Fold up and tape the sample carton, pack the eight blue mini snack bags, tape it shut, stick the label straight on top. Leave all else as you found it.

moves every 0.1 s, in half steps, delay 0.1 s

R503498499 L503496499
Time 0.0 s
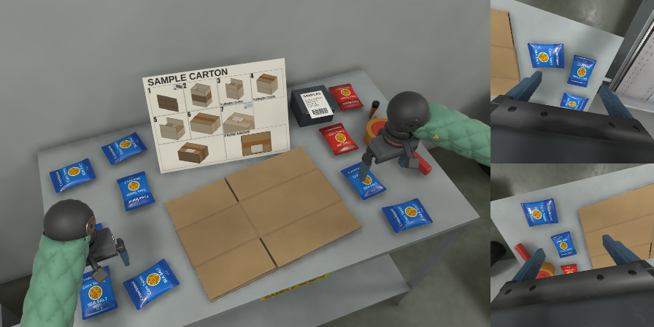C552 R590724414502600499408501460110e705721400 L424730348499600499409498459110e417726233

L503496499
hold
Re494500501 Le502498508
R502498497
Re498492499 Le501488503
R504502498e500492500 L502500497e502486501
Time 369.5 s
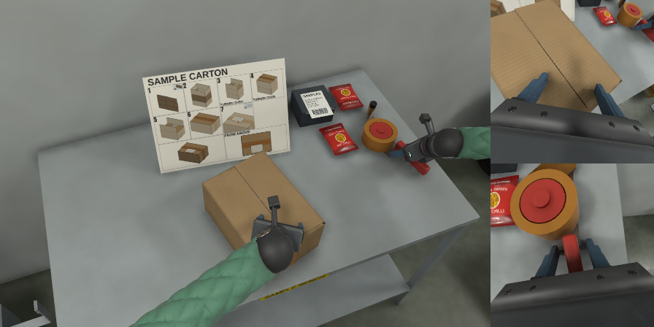C552 R631774474469579552586500551051e734659386 L526740387518569570597497477088e430680260

R499496498500500500460
R501496498500500500471
hold
hold
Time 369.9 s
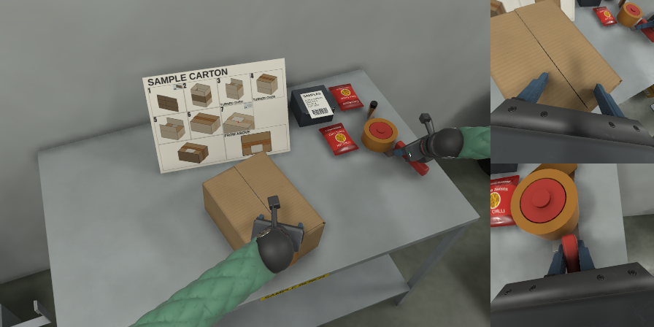C552 R630773474469579552586500551022e735659386 L526740387518569570597497477088e430680260

hold
hold
R499484498
R499468498
R498446499e507476506
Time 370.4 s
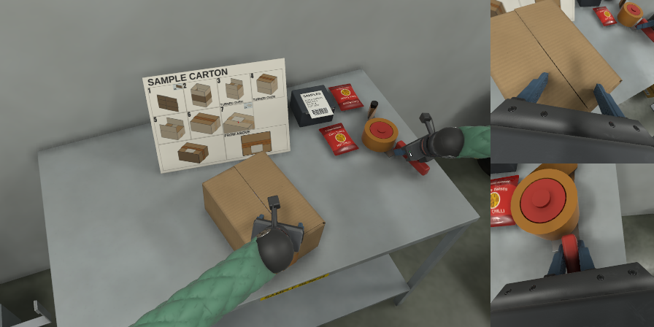C552 R631771474469580552586500551022e735657386 L526740387518569570597497477088e430680260

R499432496e511468505
R491416495497504503500e511462507
R482408491491508504500e506464510
R470406490484512504500e496466515
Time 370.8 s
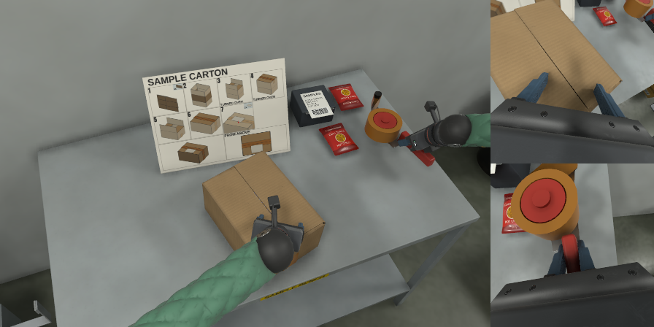C552 R629756473470582549587502549022e739649387 L526740387518569570597497477088e430680260

R466414487480516505500e488470520
R462418486478518506500e482474522
R462424486478520506500e480480521
R460430487478520506500e475486522
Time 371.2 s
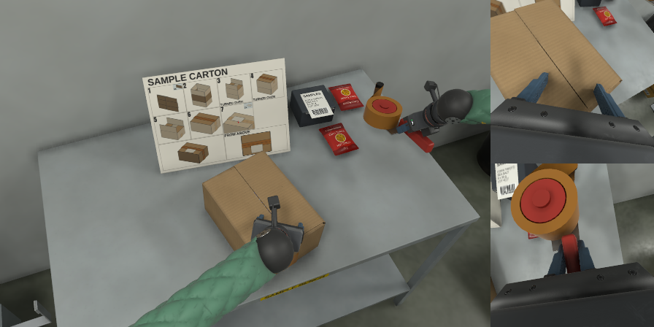C552 R623741470474588539593511536022e737643390 L526740387518569570597497477088e430680260

R455436484478520506500e468490527
R449440482478518506500
R445442481478518506500
R443444481478518506500
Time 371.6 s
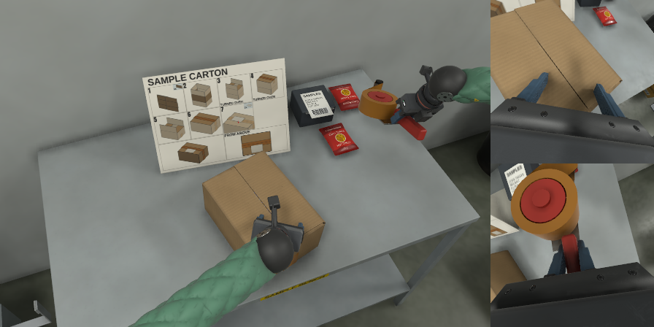C552 R613730466475593527596520520022e732640394 L526740387518569570597497477088e430680260

R443446483478518504500
R438446483478518504500
R436448485478520506500
R431448486478520506500e441498534
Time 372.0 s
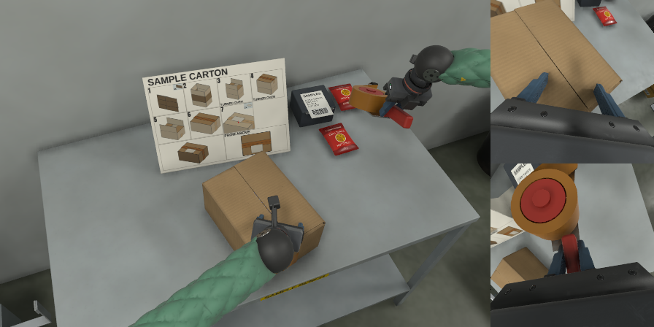C552 R601720463476596513597524503022e724640400 L526740387518569570597497477088e430680260

R433450486478518506500e441496534
R431448486478518504500e440498531
R433452486478520504500e438504529
R431448488478518504500e437502527
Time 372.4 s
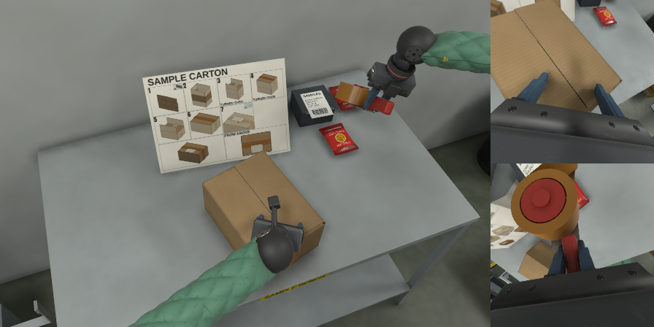C552 R587711460474597500595526485022e713638406 L526740387518569570597497477088e430680260

R429450487478518506500e435504528 L499512496
R425452486478518506500e431504527
R426456489478520504500e431506525
R422456489478520506500e427506524
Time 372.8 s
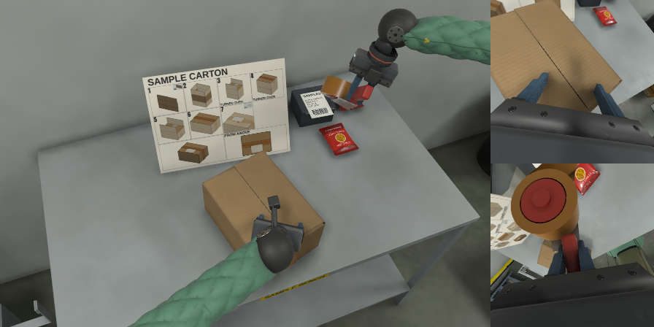C552 R573702458470594486592525468022e701638410 L526740387518569570597497477088e430680260

R423462487478518506500
R418464488478518506500
R418466488478520504500
R410470486478520504500
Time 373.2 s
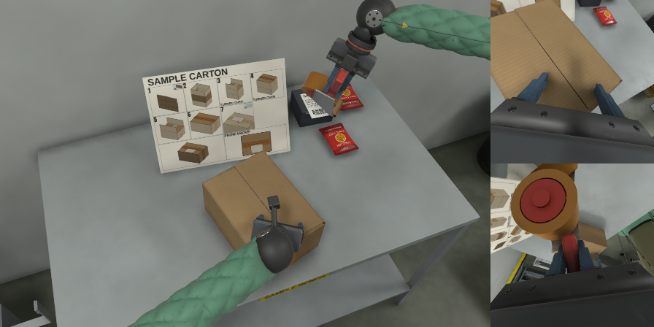C552 R556696455464590474585520452022e688640414 L526740387518569570597497477088e430680260

R406472487478518506500
R406476489480518507500
R403478491478520506500
R407480492478520504500
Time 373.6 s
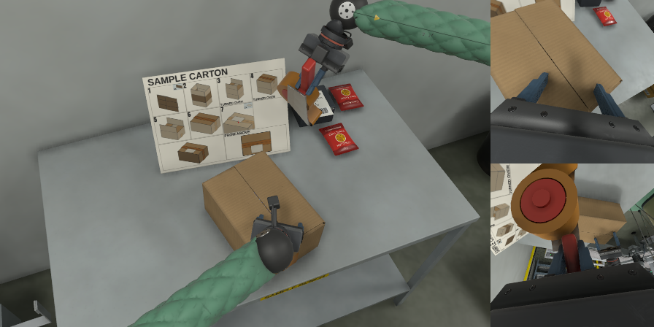C552 R536691453457583465577514438022e672642416 L526740387518569570597497477088e430680260

R407484492478518504500
R407486492480518507500
R405486493478520506500
R404486495478520506500
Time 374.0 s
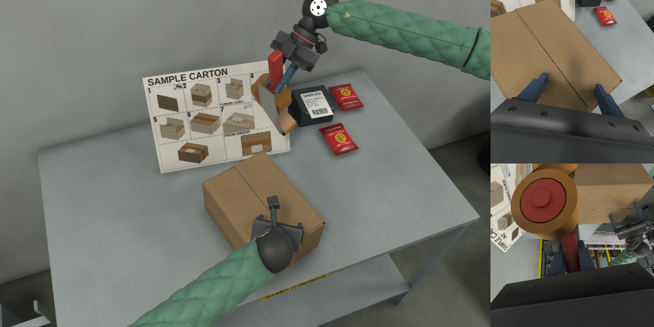C552 R516689451449575458568505427022e656646416 L526740387518569570597497477088e430680260

R402490494478518504500
R403496492478518504500
R406502489478520504500
R416518490480518505500
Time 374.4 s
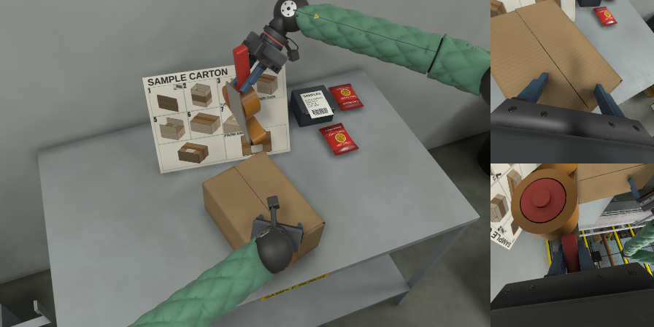C552 R495688450441566453558494419022e638649414 L526740387518569570597497477088e430680260

R425536488482514504500
R449562488489510501500
R473578486494504500500
R490576491496502499500
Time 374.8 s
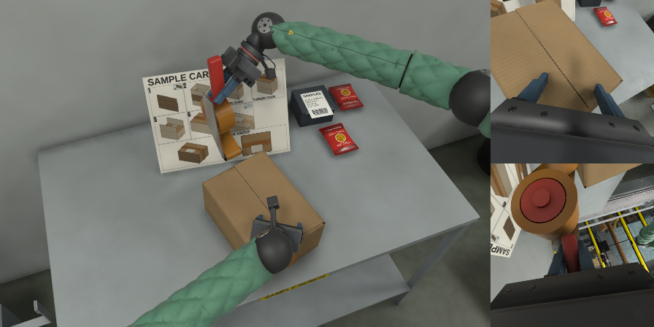C552 R482700448437560451552486416022e625656409 L525740387518569570597497477088e430681260

R494564490
R498544493
R500532494500500500500
R502514494
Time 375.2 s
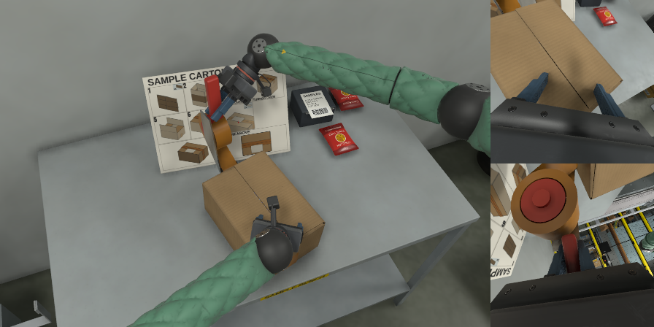C552 R480712446437560451552485416022e621661406 L526740387518569570597497477088e430681260

hold
hold
hold
hold
hold
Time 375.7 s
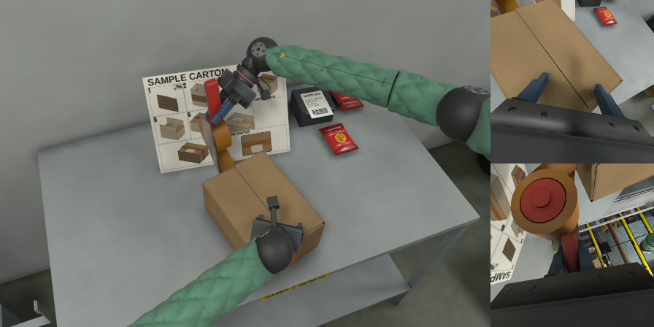C552 R480712446437560450552485416022e621662406 L526740387518569570597497477088e430681260

R506494500
R508494500
hold
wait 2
R506494493
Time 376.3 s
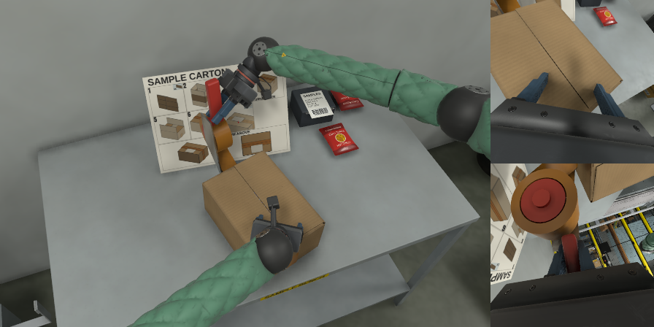C552 R481712446437560451552485416022e622662406 L526740387518569570597497477088e430681260

R511494489
R514494487
R512494487
R510494486
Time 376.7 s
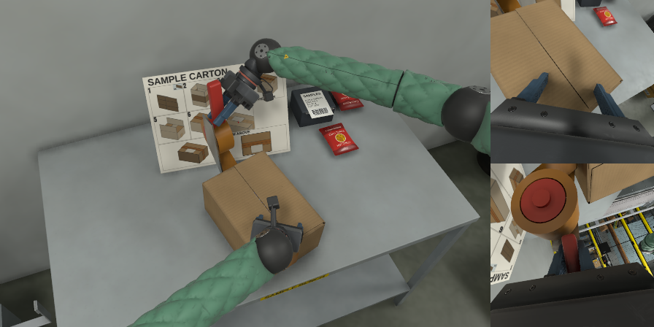C552 R483712444437560451552486416022e625662407 L526740387518569570597497477088e430681260

R511494489
R511494490
R510496492
hold
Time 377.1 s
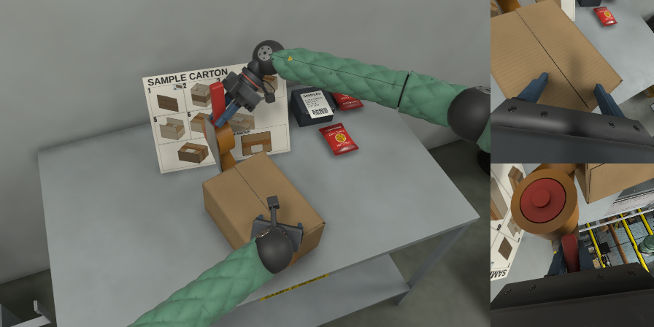C552 R483712443436560452552488415022e629663408 L526740387518569570597497477088e430681260

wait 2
R505494495
R505490495
R507482496
R507478496
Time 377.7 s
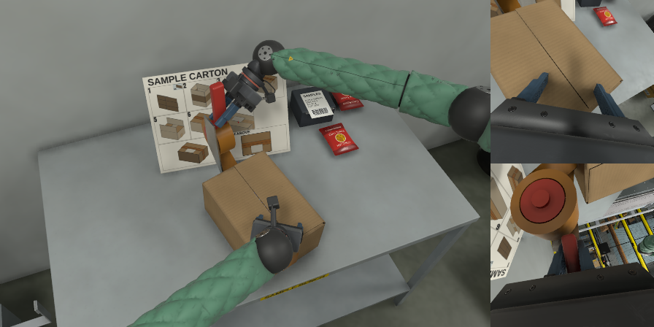C552 R484711443436560452552488416022e629662408 L526740387518569570597497477088e430681260

R505474495
R505474495
R505472497
R505472497
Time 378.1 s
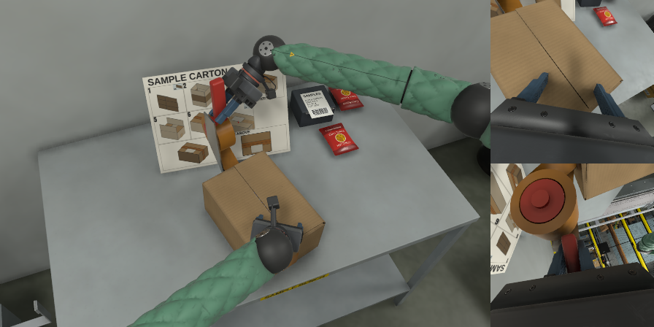C552 R484707443436560452552488415022e630661409 L526740387518569570597497477088e430681260

R503470497
R503470497
R505470495
R505472495
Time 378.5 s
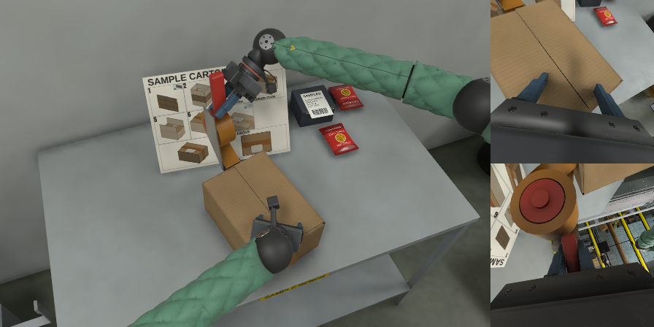C552 R484702443436560452552488416022e631658410 L526740387518569570597497477088e430681260

R508474492497500497500
R509474488498500499500
R512478485498500499500
R512482485500500500500
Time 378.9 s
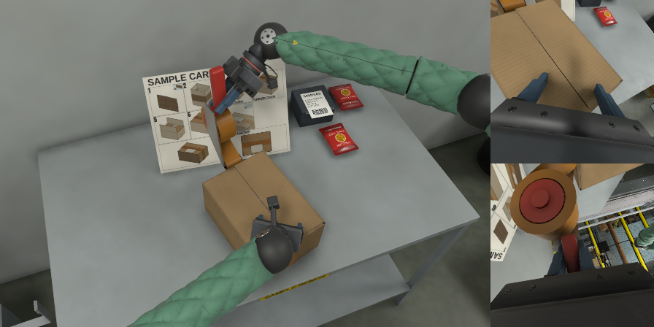C552 R484697441436560452552489415022e633657411 L526740387518569570597497477088e430681260

R514484479502500501500
R517486474505500503500
R522488471509500506500
R527488468512500509500
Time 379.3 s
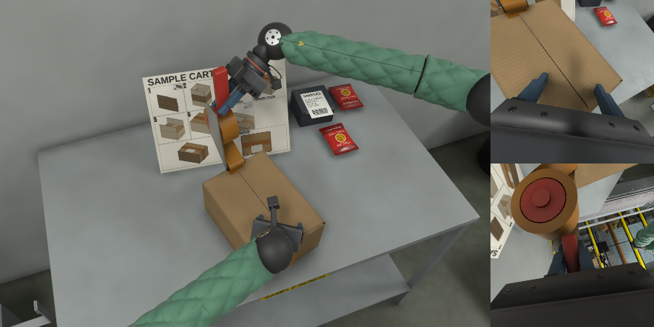C552 R487695437435561454552492415022e641657412 L526740387518569570597497477088e430681260

R529490460512500509500
R530492456511500507500
R523494469507500504500
hold
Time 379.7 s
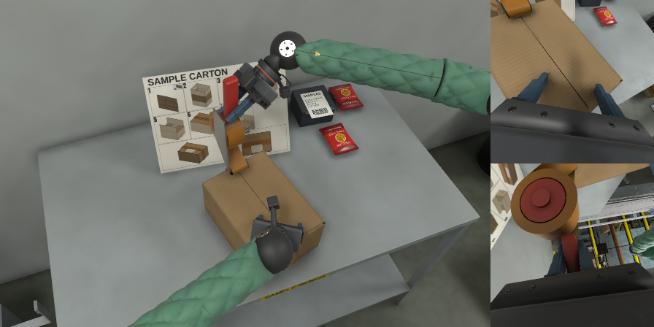C552 R492694429432561459552502415022e651658413 L526740387518569570597497477088e430680260

hold
hold
hold
hold
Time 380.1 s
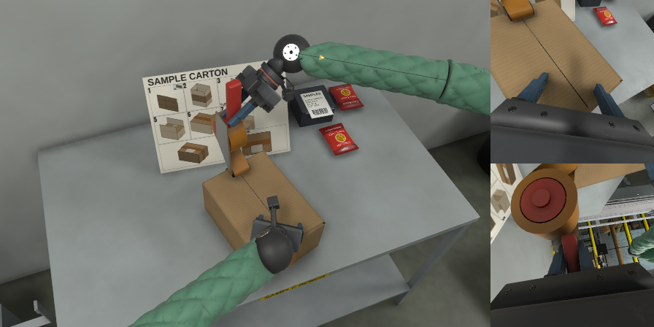C552 R493694429432561460552502415022e651658413 L526740387518569570597497477088e430680260

R504496499
R502500499
R505500495501500502500
R509498488503500503500
R516498477505500503500
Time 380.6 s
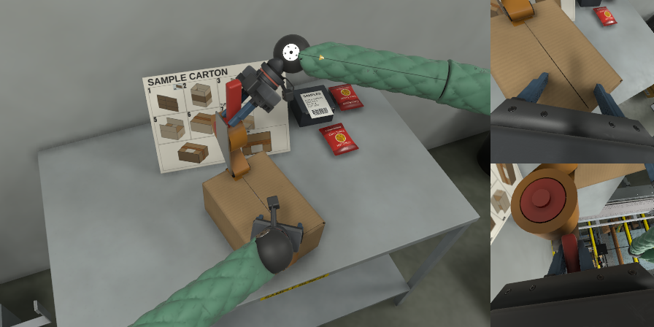C552 R493694428431560460552503415022e652658413 L526740387518569570597497477088e430680260

R518498472505498503500
R515500481
R508500492
hold
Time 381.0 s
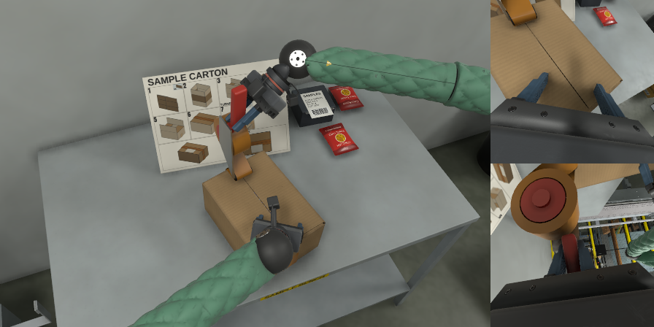C552 R496694424430560461553506415022e656659413 L526740387518569570597497477088e430680260

hold
R513498481503500503500
R525498461507500506500
R531498453507502506500
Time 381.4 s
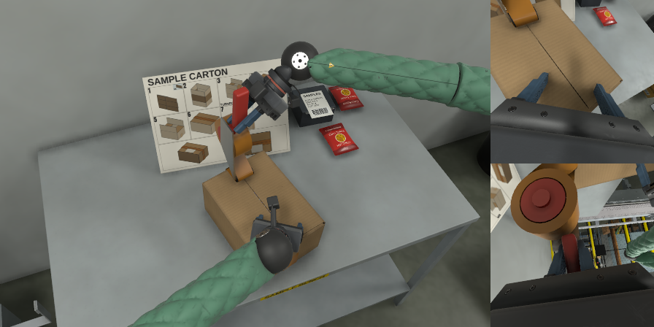C552 R498694421429560462552509415022e659659412 L526740387518569570597497477088e430680260

R533498453505500503500
R534498451503500503500
R534500451503500503500
R534498449503500503500
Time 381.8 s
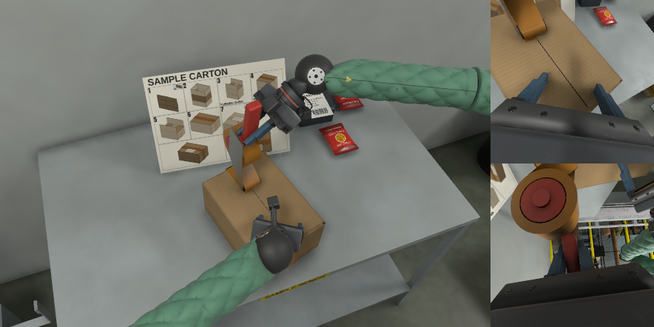C552 R504694411428560465552513415022e668659412 L526740387518569570597497477088e430680260

R534498451503498503500
R531498453503498503500
R528500458503500503500
R524500465
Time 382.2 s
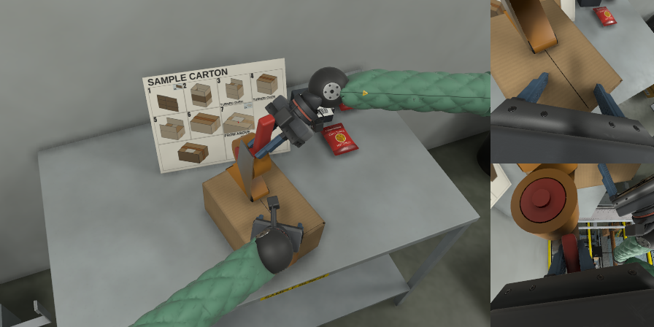C552 R510694402427560467552516416022e676658411 L526740387518569570597497477088e430680260

R519498476
hold
R503498495
hold
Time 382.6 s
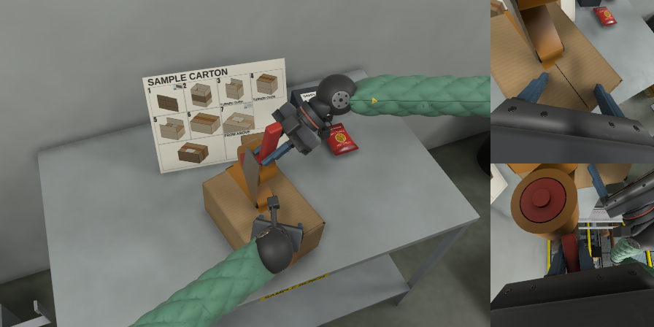C552 R512694399427560467552516416022e678658411 L526740387518569570597497477088e430680260

hold
R502500499 L503506497
R502502499 L503498497496500499496
L499488498498502499500
L495478497498506499477
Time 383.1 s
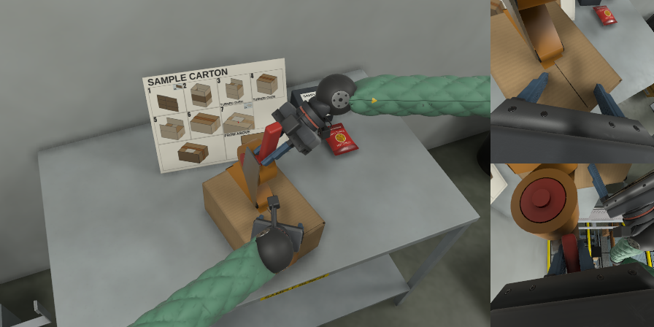C552 R512694399427559466552516416022e678658411 L526740386519570569597497477085e430680260

L483478495498514499500
L470484496498520501481
L462492496499524502500e469436500
L459494497500524500481e470432502
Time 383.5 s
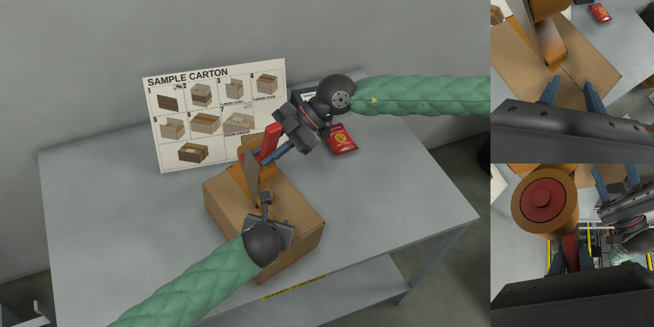C552 R512694399427560466552516416022e678658411 L520737386527571565594497465046e424670258

L459496497500526500500
L464496496498526499483
L463498498498526501500
L463500500498524501491
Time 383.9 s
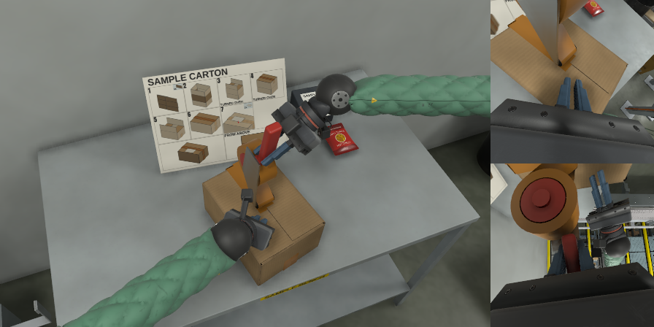C552 R512694399427560466552516416022e678658411 L512737386538571559586497449009e419657258

L467504501500518500500
L477510502500512500500
L486514505500508500500
L495510505
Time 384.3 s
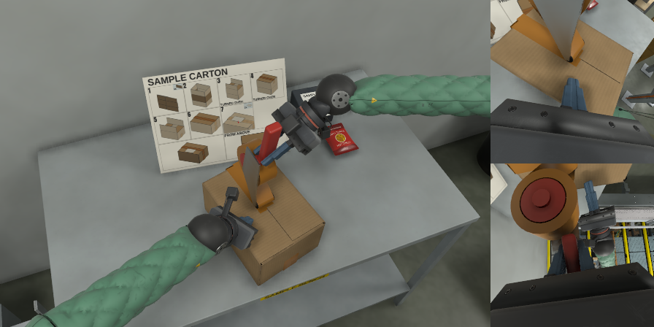C552 R512694399427560466552516416022e678658411 L506739387544571555580497440000e417650260

L499508502
hold
hold
hold
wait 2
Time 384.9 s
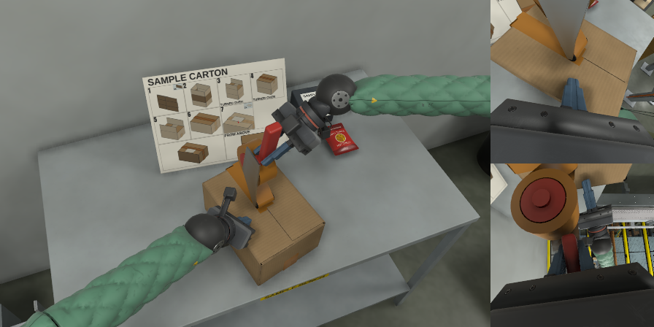C552 R512694399427560466552516416022e678658411 L505740387544571555580497440000e417650260

L504502499
L504506499
L502508499
L502508499
hold
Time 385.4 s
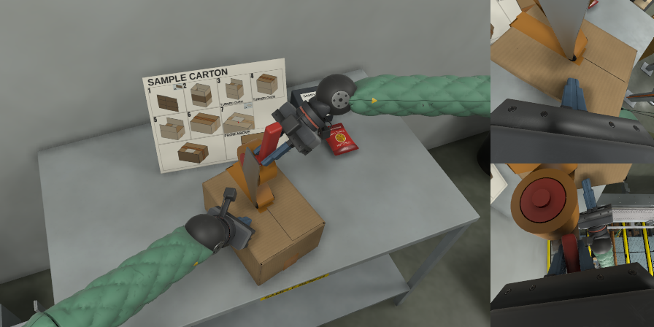C552 R512694399427560467552516416022e678658411 L505740387544571555580497440000e417650260

hold
L502510499
hold
R502502499
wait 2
R510502486503500503500
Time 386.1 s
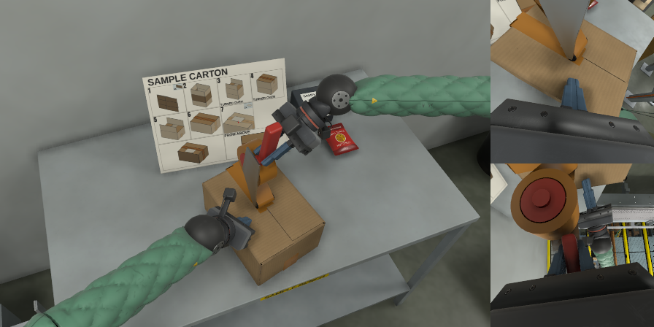C552 R512694399427559466552516416022e678658411 L505740387544570555580497440000e417650260

R519502474507500504500 L502508499
R530502456511500507500
R537504448514500510500
R542506435516500510500
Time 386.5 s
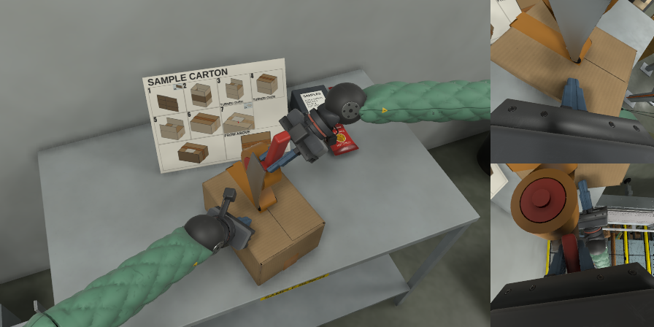C552 R517694392424558472550526418022e685658410 L505740387544571555580497440000e417650260

R548508430518500511500
R549510426518500511500
R548512428517498513500
R546512428517498513500
